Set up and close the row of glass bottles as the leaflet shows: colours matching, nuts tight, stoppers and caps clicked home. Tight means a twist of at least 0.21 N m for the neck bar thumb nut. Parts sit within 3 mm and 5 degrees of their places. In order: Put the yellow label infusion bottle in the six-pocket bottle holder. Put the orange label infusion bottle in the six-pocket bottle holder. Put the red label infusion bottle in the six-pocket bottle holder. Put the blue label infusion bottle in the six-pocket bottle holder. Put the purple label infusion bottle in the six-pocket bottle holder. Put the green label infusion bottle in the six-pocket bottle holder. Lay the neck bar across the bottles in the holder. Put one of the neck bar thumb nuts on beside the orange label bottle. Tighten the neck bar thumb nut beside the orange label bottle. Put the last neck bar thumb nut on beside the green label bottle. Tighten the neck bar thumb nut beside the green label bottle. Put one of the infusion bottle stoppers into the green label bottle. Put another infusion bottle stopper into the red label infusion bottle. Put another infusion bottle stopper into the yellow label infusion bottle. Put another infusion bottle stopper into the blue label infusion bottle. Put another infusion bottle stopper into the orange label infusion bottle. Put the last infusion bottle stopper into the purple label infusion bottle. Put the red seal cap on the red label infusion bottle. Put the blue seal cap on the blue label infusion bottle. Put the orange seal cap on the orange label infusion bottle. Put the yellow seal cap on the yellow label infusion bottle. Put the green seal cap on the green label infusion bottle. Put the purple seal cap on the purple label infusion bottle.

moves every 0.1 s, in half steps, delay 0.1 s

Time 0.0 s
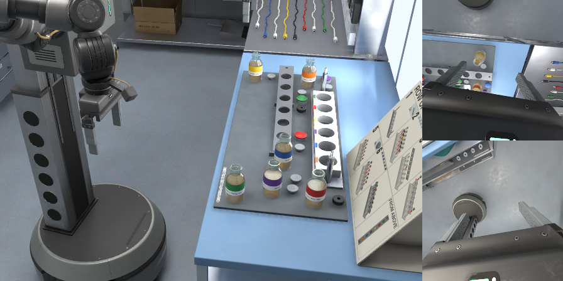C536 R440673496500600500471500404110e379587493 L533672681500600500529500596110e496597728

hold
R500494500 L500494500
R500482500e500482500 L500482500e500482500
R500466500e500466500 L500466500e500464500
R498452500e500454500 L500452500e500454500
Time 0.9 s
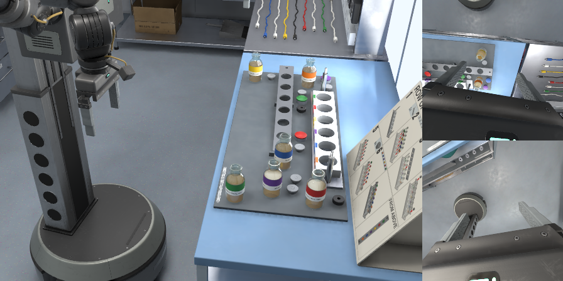C536 R439661496500600500471500404110e379576494 L533659681500600500529500596110e496586728

R500460500e500460500 L500462500e500460500
R500470500e502466496 L500470500e502466502
Re504480496 Le502480502
hold
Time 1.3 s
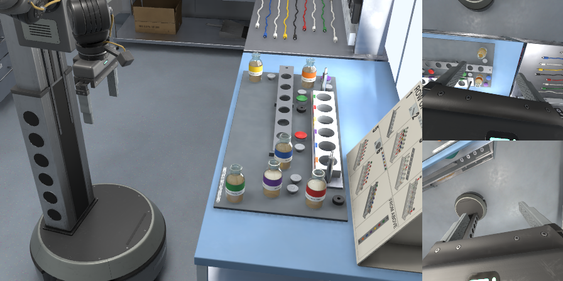C536 R439652496500600500471500404110e379568494 L533651681500600500529500596110e496577728

hold
hold
hold
hold
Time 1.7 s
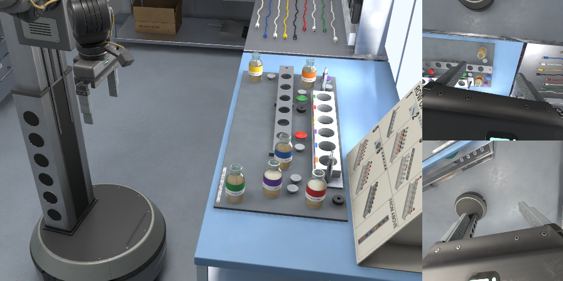C536 R440653496500600500471500404110e379567493 L533652681500600500529500596110e496576728

B502500496
B505500490
B508500482
B510500476
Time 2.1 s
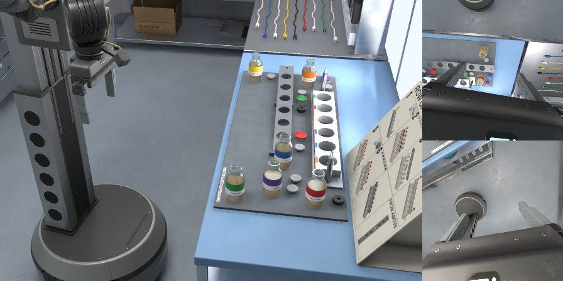C536 R438652494500600500469500405110e378567493 L535651678500600500531500595110e498576727

R500502498 L502500496 B513500469
R498500498 B516499463
B519499457
B522499452
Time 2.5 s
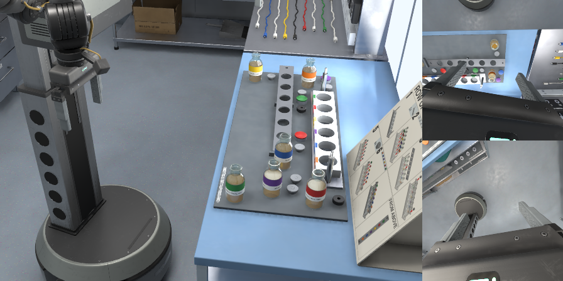C536 R430653488500600500461500408110e370567492 L543651663500600500539500592110e511576714

R500502498 L502500498 B524499447
L502500498 B526499440
B528498437
B531498431
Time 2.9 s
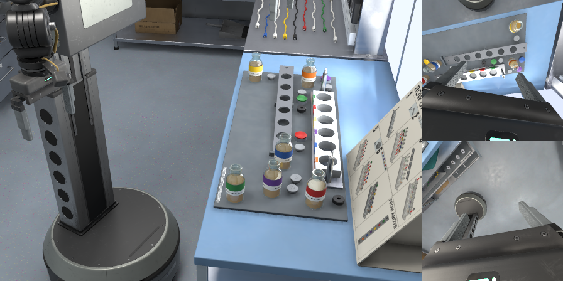C536 R412653477500600500445500417110e356567492 L555651628500600500555500584110e530576688

R498500498 B532498429
B533498426
L500500498 B534497422
B535497419
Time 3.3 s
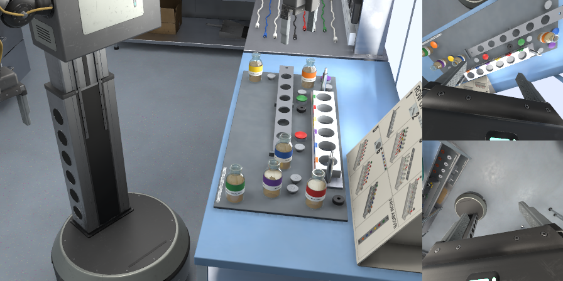C536 R388653469500600500428500431110e337567495 L561651584500600500572500569110e549576649

B536497420
B537497419
R498500500 B537497417
B537497417
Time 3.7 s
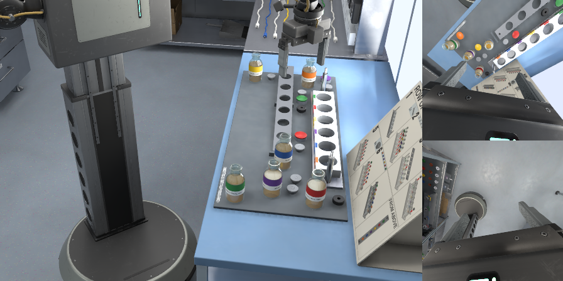C536 R359653466500600500413500451110e316567504 L555651534500600500587500549110e561576600

B537497418
B537497417
B535497421
B535497422
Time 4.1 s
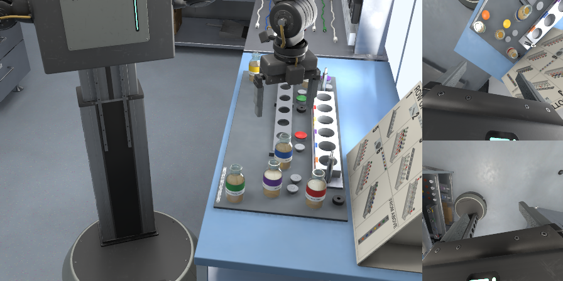C536 R330653470500600500403500475110e299567519 L537652486500600500597500525110e559576549

B534497425
B532497429
B531497431
R500500500 B528497437
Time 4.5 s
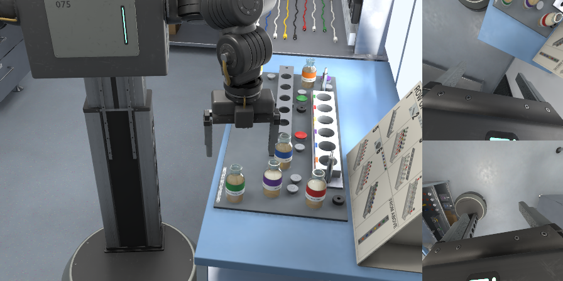C536 R306653481500600500400500498110e286567535 L511651448500600500600500502110e546576504

B526498442
B525498446
B522498451
L502500502 B520498454
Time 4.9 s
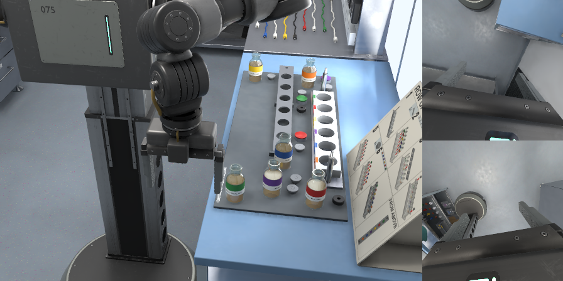C536 R289653492500600500401500515110e279567549 L485651424500600500599500485110e529576471

B517498461
L502498502 B515499468
R502498500 B512499475
R504498500 B508499480
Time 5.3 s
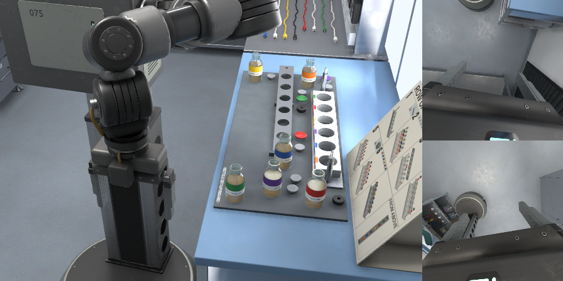C536 R279653500500600500404500527110e276567560 L467651411500600500596500474110e515576451

L504500502 B505499486
R504498502 L504500504
B501499498
B500499504
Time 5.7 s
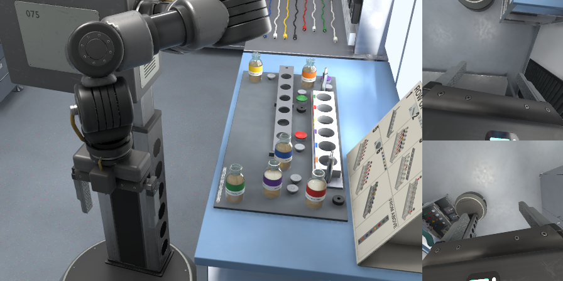C536 R278653502500600500404500529110e275567563 L463651408500600500596500471110e510576445

B500499511
R500500498 B499499519
B499499525
L504500502 B500499530
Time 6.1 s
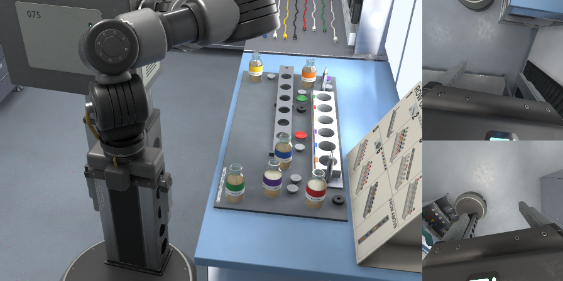C536 R280653496500600500403500525110e275567558 L469651410500600500597500475110e514576448

R502498500 B501499535
B500499543
R502500498 B500499548
B500499553
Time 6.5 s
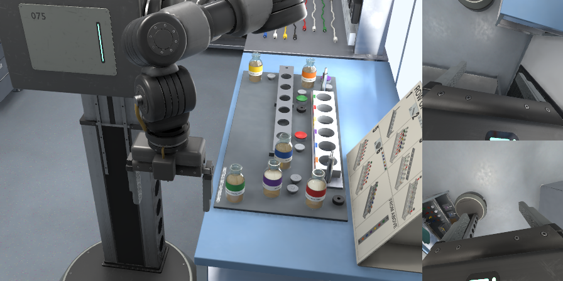C536 R287653483500600500401500516110e277567542 L484651416500600500599500484110e526576459

B501499558
R502498500 L504500502 B501499561
B500499566
B500499570
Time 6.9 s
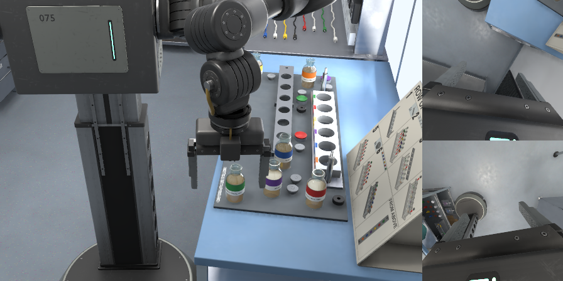C536 R306653457500600500400500496110e282567517 L512651431500600500600500504110e542576478

B501499572
R502498502 B501499575
B501499580
R502500500 B501499581
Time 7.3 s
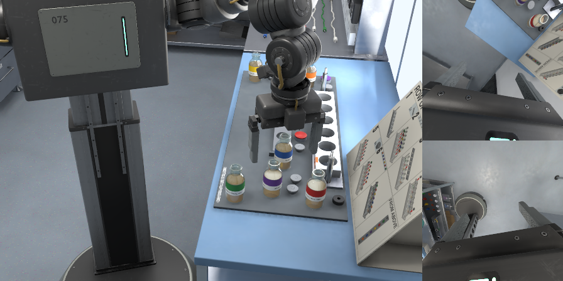C536 R332653434500600500404500474110e296567487 L539651454500600500596500526110e557576507

B501499583
B501499584
B501498584
L500498502 B501498585
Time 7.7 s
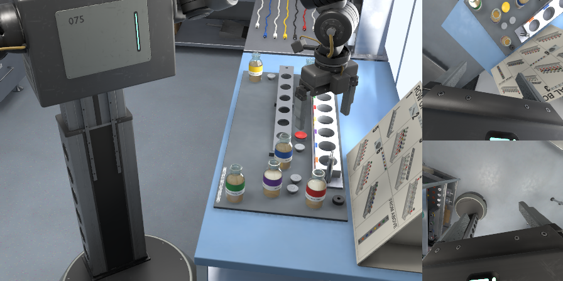C536 R367653415500600500413500450110e318566458 L562652486500600500587500550110e567577542

B501498586
B501498583
B501498583
B501498581
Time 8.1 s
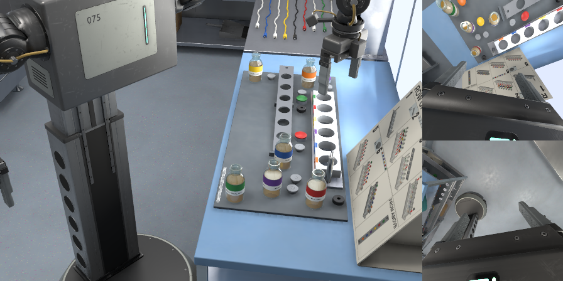C536 R407653406500600500429500430110e349566435 L577651525500600500571500570110e567576580

B501498581
B502498578
B502498574
B502498571
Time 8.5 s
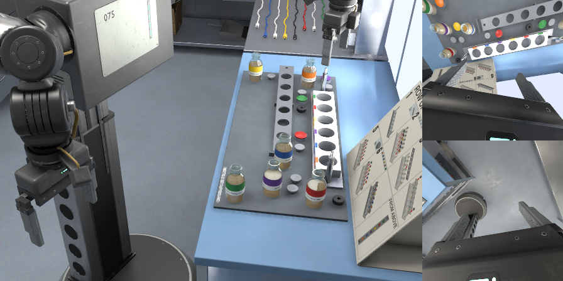C536 R444653407500600500448500415110e382566421 L581651563500600500552500585110e558576615

B502498569
B502498564
L498500498 B502497560
B502497556
